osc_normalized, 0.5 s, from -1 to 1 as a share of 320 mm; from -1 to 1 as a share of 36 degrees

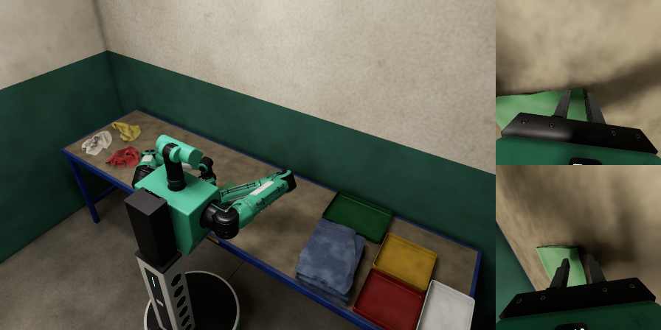R 389 -51 37, 56 -14 -82, -80 19 -57, 36. L 434 161 54, 7 -3 -100, 44 90 0, 30. Base. Camera -679 -877 1470, 64 44 -63, 57 -82 0

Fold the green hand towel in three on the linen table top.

[0.005, -0.003, -0.019, 0.000, 0.000, 0.000, 0.35, 0.011, 0.002, -0.029, -0.043, 0.140, 0.401, 0.48, 0.000, 0.000, 0.000]
